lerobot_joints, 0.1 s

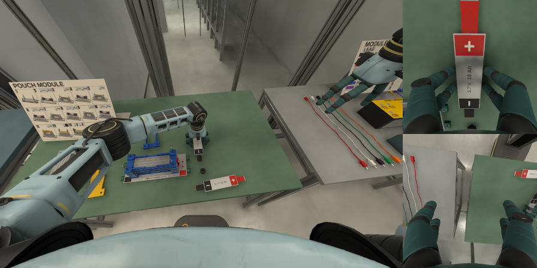R joints 90 73 -65 90 -90 115 92, 449 -440 340, 0 0 -100, -25 97 0, 112, tips 19 -66 131, 19 66 131, -19 66 131, -19 -66 131. L joints 67 10 -90 65 -110 77 -25, 506 19 15, 0 0 -100, 12 -99 0, 48, tips 19 31 131, 19 -33 131, -19 -33 131, -19 33 131. Torso joints 781. Base. Head 0 54. Camera 126 -2 621, 58 0 -81, 0 -100 0
{"right_j1.pos": 90.4, "right_j2.pos": 73.1, "right_j3.pos": -65.1, "right_j4.pos": 89.9, "right_j5.pos": -90.1, "right_j6.pos": 115.1, "right_j7.pos": 92.4, "right_grip.pos": 100, "right_thumb_x.pos": 18.6, "right_thumb_y.pos": -66.1, "right_thumb_z.pos": 131.1, "right_index_x.pos": 18.6, "right_index_y.pos": 65.9, "right_index_z.pos": 131.1, "right_middle_x.pos": -18.6, "right_middle_y.pos": 65.9, "right_middle_z.pos": 131.1, "right_ring_x.pos": -18.6, "right_ring_y.pos": -66.0, "right_ring_z.pos": 131.1, "left_j1.pos": 66.8, "left_j2.pos": 9.6, "left_j3.pos": -89.5, "left_j4.pos": 64.9, "left_j5.pos": -109.6, "left_j6.pos": 77.4, "left_j7.pos": -25.5, "left_grip.pos": 43, "left_thumb_x.pos": 18.7, "left_thumb_y.pos": 31.0, "left_thumb_z.pos": 130.9, "left_index_x.pos": 18.6, "left_index_y.pos": -33.4, "left_index_z.pos": 131.3, "left_middle_x.pos": -18.6, "left_middle_y.pos": -33.2, "left_middle_z.pos": 131.3, "left_ring_x.pos": -18.6, "left_ring_y.pos": 33.2, "left_ring_z.pos": 131.2, "t1.pos": 781.1, "forward.pos": 0.0, "left.pos": 0.0, "turn_left.pos": 0.0, "pan.pos": 0.1, "tilt.pos": 54.4}

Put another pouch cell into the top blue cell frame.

{"right_j1.pos": 90.4, "right_j2.pos": 73.0, "right_j3.pos": -65.1, "right_j4.pos": 89.8, "right_j5.pos": -90.2, "right_j6.pos": 115.2, "right_j7.pos": 92.3, "right_grip.pos": 100, "right_thumb_x.pos": 18.6, "right_thumb_y.pos": -65.8, "right_thumb_z.pos": 131.2, "right_index_x.pos": 18.6, "right_index_y.pos": 65.7, "right_index_z.pos": 131.2, "right_middle_x.pos": -18.6, "right_middle_y.pos": 65.7, "right_middle_z.pos": 131.2, "right_ring_x.pos": -18.6, "right_ring_y.pos": -65.7, "right_ring_z.pos": 131.2, "left_j1.pos": 66.8, "left_j2.pos": 9.6, "left_j3.pos": -89.6, "left_j4.pos": 64.8, "left_j5.pos": -109.6, "left_j6.pos": 77.3, "left_j7.pos": -25.5, "left_grip.pos": 35, "left_thumb_x.pos": 18.7, "left_thumb_y.pos": 26.0, "left_thumb_z.pos": 130.9, "left_index_x.pos": 18.6, "left_index_y.pos": -28.3, "left_index_z.pos": 131.2, "left_middle_x.pos": -18.6, "left_middle_y.pos": -28.2, "left_middle_z.pos": 131.3, "left_ring_x.pos": -18.6, "left_ring_y.pos": 28.1, "left_ring_z.pos": 131.2, "t1.pos": 781.0, "forward.pos": 0.0, "left.pos": -0.1, "turn_left.pos": 0.0, "pan.pos": 0.1, "tilt.pos": 54.4}
